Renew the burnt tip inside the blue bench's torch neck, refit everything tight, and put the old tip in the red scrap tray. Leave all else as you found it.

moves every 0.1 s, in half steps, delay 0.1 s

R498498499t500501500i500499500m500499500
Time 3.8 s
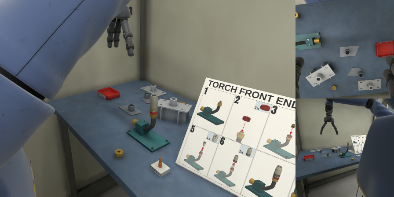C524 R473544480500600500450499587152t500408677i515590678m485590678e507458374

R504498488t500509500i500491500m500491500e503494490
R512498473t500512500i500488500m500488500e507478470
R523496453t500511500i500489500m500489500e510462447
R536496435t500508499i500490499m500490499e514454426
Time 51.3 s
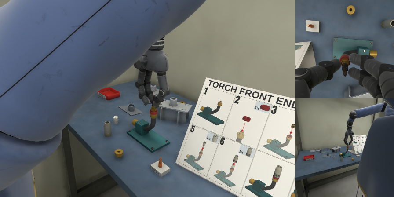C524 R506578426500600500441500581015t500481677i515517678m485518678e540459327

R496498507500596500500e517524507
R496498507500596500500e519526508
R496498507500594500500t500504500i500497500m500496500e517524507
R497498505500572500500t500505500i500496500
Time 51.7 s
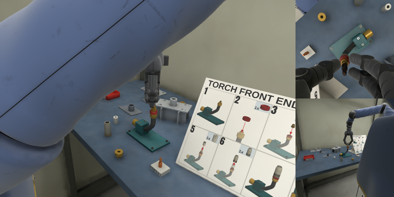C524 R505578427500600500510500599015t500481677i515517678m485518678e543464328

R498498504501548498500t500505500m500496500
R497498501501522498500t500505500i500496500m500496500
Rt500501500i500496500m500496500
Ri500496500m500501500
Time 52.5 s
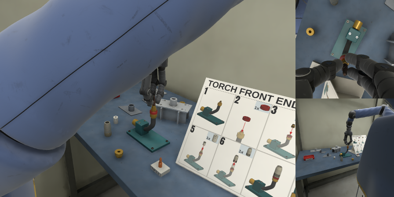C524 R505578428500600500547499588005t500485677i515509678m485515678e545466329

R496498495498438499500t500510496i500497498m500492498e490484497
R497498496500414500500t500509496i500497498
R497496496499404502500m500492497e487480491
R500496496499402502500
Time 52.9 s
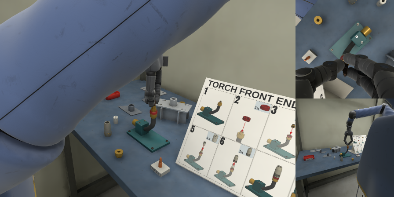C524 R505578427501600500505500600000t500488676i515506676m485513678e543464328

R499496497500402500500i500499500e486478493
R501496498500402500500
R501496498500402500500e483478493
R503496499500402500500
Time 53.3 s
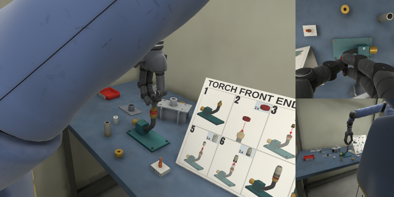C524 R506578426500600500431500572000t500488676i515504675m485513678e539458326

R503496499500402500500e482478495
R502498501500404500500
R502496501500406500500e480478499
R503496504500404500500
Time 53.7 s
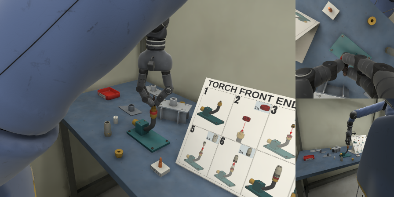C524 R507578425500600500401500517000t500488676i515504675m485513678e536454325

R503498504500404500500e478480502
R502496505500402500500
R500496504500402500500e478480504
R499496506500400500500
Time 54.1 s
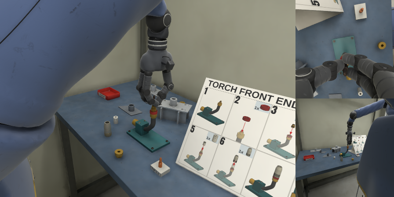C524 R508578426500600500415500448000t500488676i515504675m485513678e531449325

R499498506500402500500e474478507
R496496507500402500500
R496496507500402500500e471478507
R494498506500402500500e473478508
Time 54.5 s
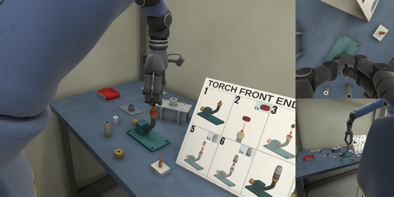C524 R509578427500600500472500404000t500488676i515504675m485513678e525444327

R493496505500400500500e470478509
R493498505499402502500e470480509
R493496505499400502500e469480508
R492496503502400501500e469480508
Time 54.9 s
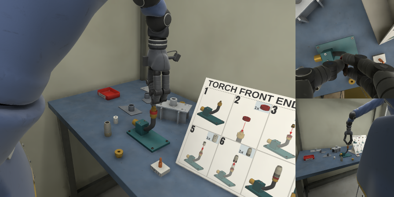C524 R509578428500600500544499410000t500488676i515504675m485513678e518439329

R492496503502398501500
R490498502500396500500
R490498502500398500500e464480513
R491496500499396502500m500491497e460478511
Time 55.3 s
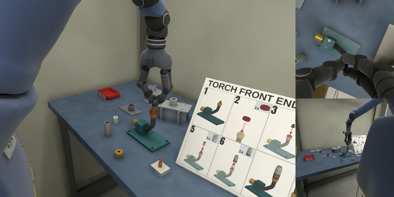C524 R507578429501600500594500465000t500488676i515504675m485513678e510434331

R490496497499396502500e460480511
R492498498500406500500t500504499m500494498e466484509
R495498497500430500500t500501500m500498500e477488506
R496498498500458500500t500499500i500501500m500501500
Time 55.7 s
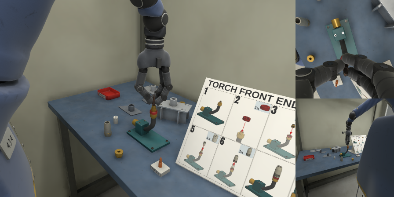C524 R506578429501600500592500539000t500488676i515504675m485514678e501429333

R497498501500480500500t500498499i500503500m500502499
R497498501t500496499i500504500m500504499
Rt500495500i500508501m500505500
Rt500495501i500509502
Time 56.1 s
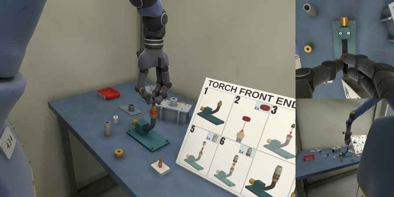C524 R506578429501600500582499557005t500485676i515507675m485517677e499428333

R497498501500514500500i500509502m500500501
R499498502500552500500m500499500
R503498504500586500500i500504501e540520494
R504500502500600500500
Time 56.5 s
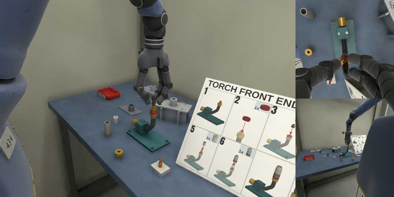C524 R506578429500600500591500542014t500481677i515516677m485519678e501429332

R504498502501602498500
R504498502501602498500e540524494
R502498501498602499500
R501498498498604499500
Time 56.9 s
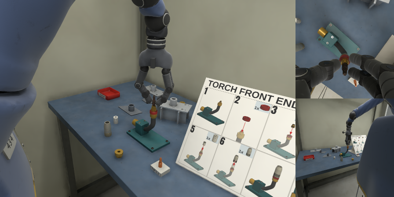C524 R508578429500600500595500469015t500481677i515518678m485518678e510433330

R502498496501602498500e539524491
R502498496501600498500
R499496497500600500500
R499498497500600500500e532526494
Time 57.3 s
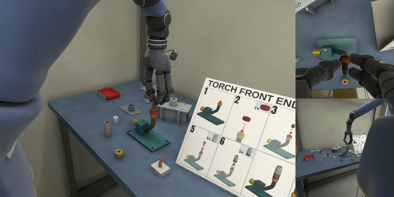C524 R508578428500600500547500412015t500481677i515518678m485518678e518438328

R498498495498598499500
R497498494498598499500
R496498495499598497500e532526494
R496500495499598497500
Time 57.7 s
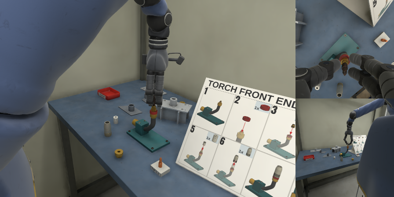C524 R509578427500600500475500403015t500481677i515518678m485518678e526444326

R493498496500598500500e527524496
R492498498500598500500e524522497
R492498498500596500500e525524500
R492498498500598500500e525526500
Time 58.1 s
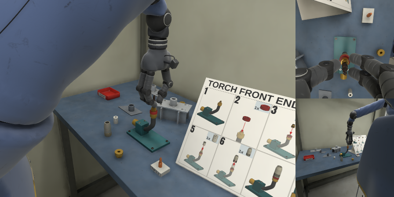C524 R508578426500600500416500445015t500481677i515518678m485518678e531449325

R492498498498598499500
R491500500498594499500t500504500i500496500m500496500
R492498503501574498500t500505500m500495500
R495498502501548498500t500505500i500495500e509512500
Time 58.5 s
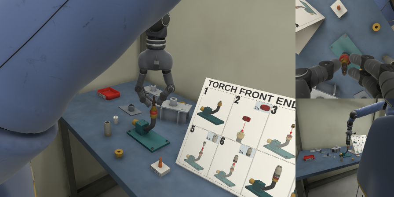C524 R507578425500600500401500514014t500481677i515517678m485517678e536454325

R496498500500522500500t500505500i500495500m500495500
Rt500505500i500495500m500499500
Rt500500499i500495500
R497498501498500499500t500502499i500498500m500499500
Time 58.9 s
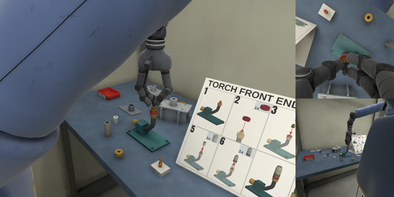C524 R507578426500600501407500536004t500486677i515511678m485513678e537455325

Rt500506498i500499499m500495499
R497498501500498500500t500509497i500497498m500493498
R497498501500484500500t500506498i500499499m500495498
R499498502500466500500
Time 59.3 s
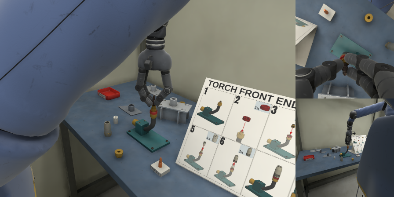C524 R507578426500600500407500536002t500487677i515508677m485513679e537455325

R499498502500440500500e488486501
R502498501500414500500t500506498m500495498
R501498503500404500500i500499500m500494498e482480500
R503498504500404500500t500508497
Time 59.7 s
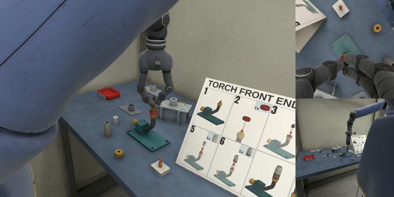C524 R507578425500600500400500493001t500487677i515507677m485513678e535452325

R502498505500402500500t500509496i500498499m500493497e478478502
R502498505499400502500i500498499m500492497
R499498506500400500500i500498499e475478505
R499498506500404500500
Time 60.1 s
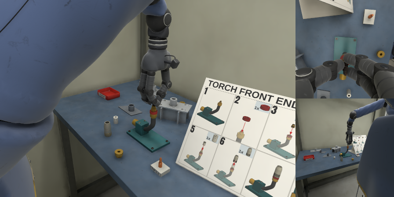C524 R509578426500600500431500428000t500488677i515506676m485513678e530447326

R497496505500402500500e472478506
R496498507500400500500
R494498506500402500500e473480508
R494498506500402500500e470478509
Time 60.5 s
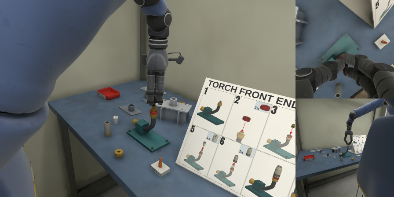C524 R509578428500600500497500400000t500488676i515505676m485513678e523442327

R494498506499400502500e469478508
R493496505499400502500e469478508
R494498503502398501500e469478508
R492498503502398501500
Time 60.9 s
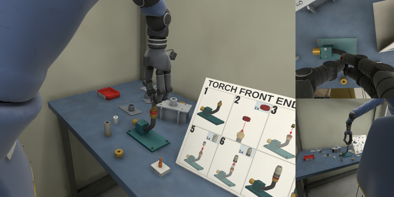C524 R508578429500600499565499424000t500488676i515505676m485513678e515437330

R492498503500398500500
R492498503500396500500e463480510
R491498500500396500500t500507497m500490496
R491498500499398502500e461480509
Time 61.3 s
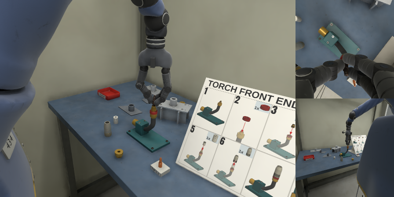C524 R507578429501600500600499490000t500489676i515505676m485514678e507432331

R493494501499428502500e474486507
R497490501
R497486501502494501500
R497480501t500505498i500501500m500491496
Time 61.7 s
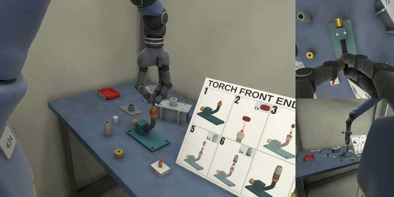C524 R506577429500600500591500541000t500489676i515505676m485514678e501428332

R496470500t500502499i500503501m500493497
R497462501e497494485
R497468501e507500488
Rt500503499m500494498e509504496
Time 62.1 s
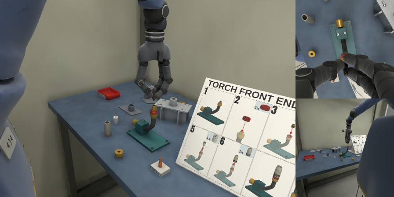C524 R506571429500600500591500541000t500488676i515507676m485513678e500427329

hold
hold
hold
B500500506
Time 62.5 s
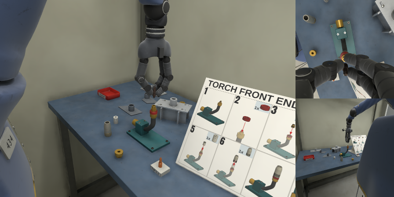C524 R506570429500600500591500541001t500487677i515508677m485513678e501427328

B500500520
B500500538
B500500552
B500500561
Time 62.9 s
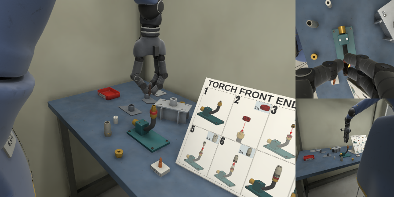C524 R500570435500600500589500546001t500487677i515508677m485513678e501427334

B500500564
B500500561
B500500552
B500500539
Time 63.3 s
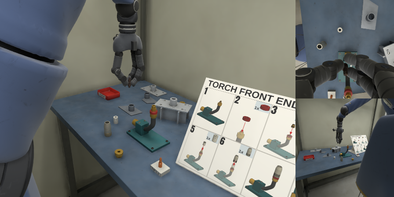C524 R480570454500600500579500562001t500487677i515508677m485513678e499427354

B500500521
hold
hold
B500500500
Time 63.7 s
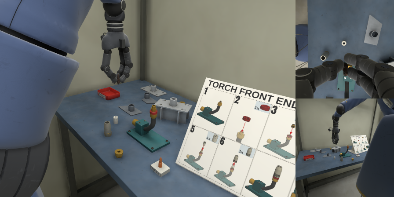C524 R471570460500600500574500568001t500487677i515508677m485513678e497427362

Re515510506
Re538522509
Re553530512
Re556534514
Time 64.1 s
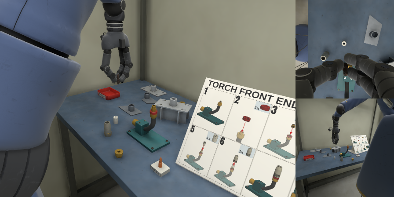C524 R470570460500600500574500568001t500487677i515508677m485513678e501429363

Re553536515
Re551538515
Re550540517
Re550542517
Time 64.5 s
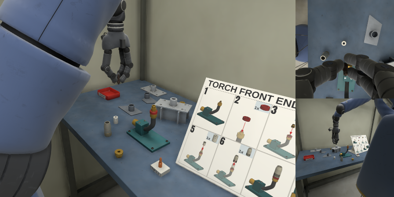C524 R471570460500600500574500567001t500487677i515508677m485513678e512436365

Re561554521
R495500513498506499500e540544528
R487496534499514497500
R479498557501522498500
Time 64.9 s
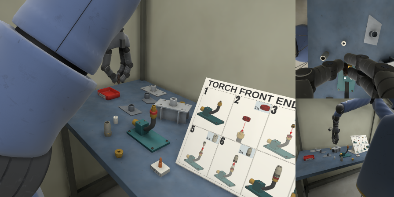C524 R470570461500600500575500566001t500487677i515508677m485513678e520443368

R471496575500526500500
R468498590500530500500
R467498600501532498500t500504499m500493497
R466498602501534498500
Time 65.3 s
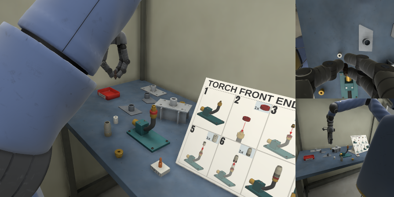C524 R465569476500600500586501551001t500487677i515508677m485513678e515448381

R465496604501538498500
R466496599503538499500t500505498i500499500m500492497
R465496601503540499500t500506498
R466500602503540499500t500507497i500498499m500491496
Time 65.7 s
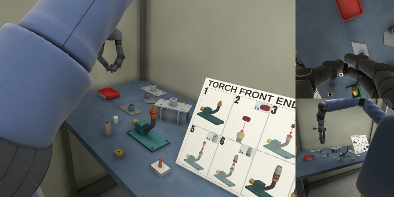C524 R458569498500600499597500526001t500487677i515508677m485513678e502454398

R466504602501540498500t500508497i500497499m500490496
R467518596501540498500
R468536591504540497500
R475558577504538497500t500507497
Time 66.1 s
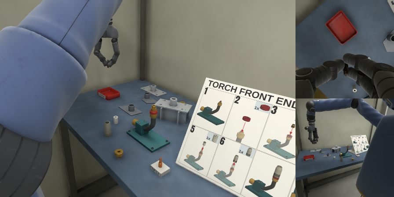C524 R451571520499600499600501496000t500488677i515505676m485513678e486464415

R480578559503536499500
R488588539503532499500
R494588520503530499500
R497574505503528499500
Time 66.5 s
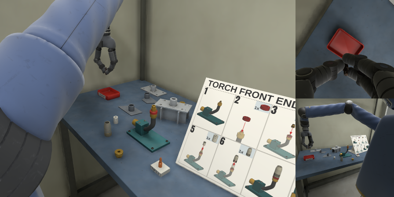C524 R446587534500600499595500469000t500488677i515505676m485513678e478480428

R498556499503524499500
R499530497503516499500
Rt500504499i500502501m500492497
Rt500502499i500504501m500494498
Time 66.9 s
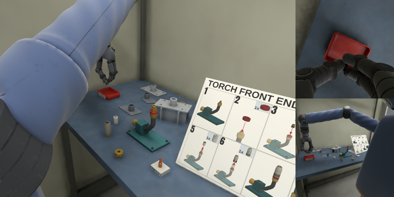C524 R446599535500600499588500453000t500488677i515505676m485513678e482489431

hold
R501498498
hold
hold
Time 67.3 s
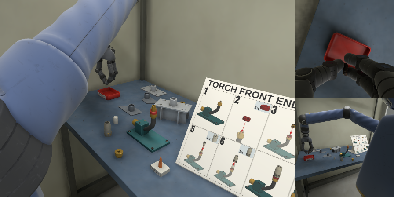C524 R446600535500600500588500453001t500487677i515508677m485513678e482489431

R502498496
R503498495
R502498496
hold
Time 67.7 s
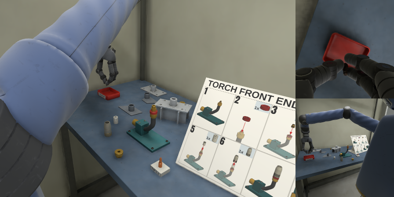C524 R447600535500600500588500453001t500487677i515508677m485513678e483489431

hold
R502514496
R503534495
R504552493
R503560495
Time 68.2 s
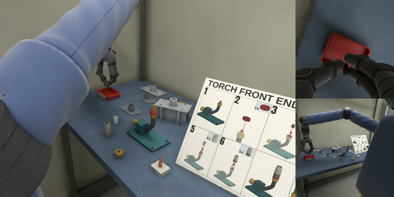C524 R447603534500600500588500453001t500487677i515508677m485513678e484491432

R500550496
R497534496t500503499m500495498
R499512497t500501500m500498500
R499502497t500499500i500501500m500501500
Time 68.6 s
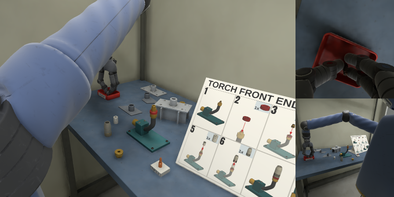C524 R448615534500600500588500453001t500487677i515508677m485513678e486498434

Rt500498500i500503500m500502500
Rt500496500i500504500m500503500
Rt500495500i500505500m500505500
Rt500495500i500506501
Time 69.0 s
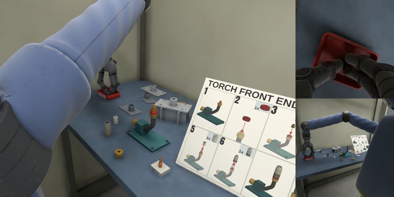C524 R448615534500600500588500453006t500485677i515511677m485515678e486498434

Ri500505501m500502499
Ri500504501
Rm500499500
hold
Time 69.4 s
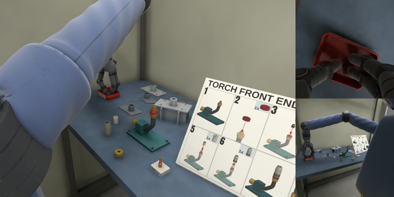C524 R448615534500600500588500453015t500480677i515517678m485518678e486498434

hold
hold
hold
R498496499
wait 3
R499478497
R499458497
R499436497
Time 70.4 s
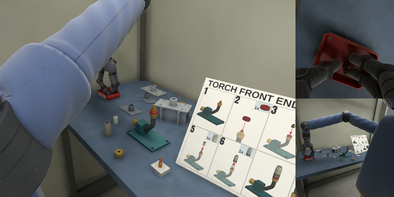C524 R448614534500600500588500453015t500480677i515517678m485518678e486497433

R498422495
R500412487
R504408475t500497500i500504501m500504500
R507410461
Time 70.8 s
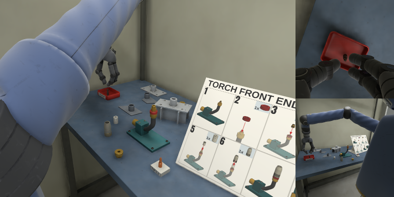C524 R448596532500600500588500453015t500480677i515517678m485518678e486484428

R508414450498500499500i500504500
R509424444m500501500
R507436445
R506448454e515454463
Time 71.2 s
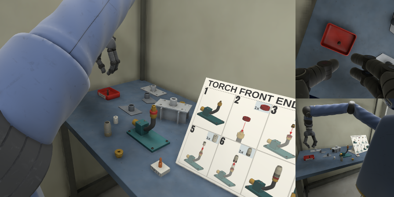C524 R449580523501600501588500453022t500477677i515521678m485522678e490475421

R506462463e502454467
R502478479e494472481
R499492493
hold
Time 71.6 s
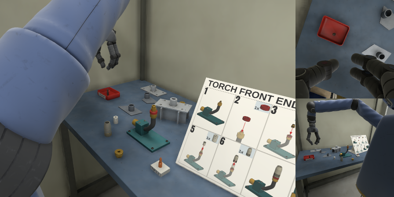C524 R451572516500600500588500453022t500477677i515522678m485522678e492465413

hold
hold
hold
B500500495
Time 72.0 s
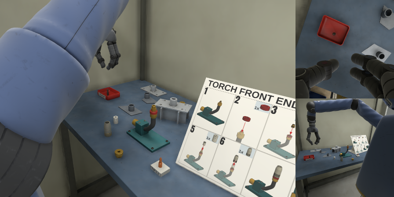C524 R451572516500600500588500453022t500477677i515522678m485522678e492465413

B500500482
B500500465
B500500450
B500500442
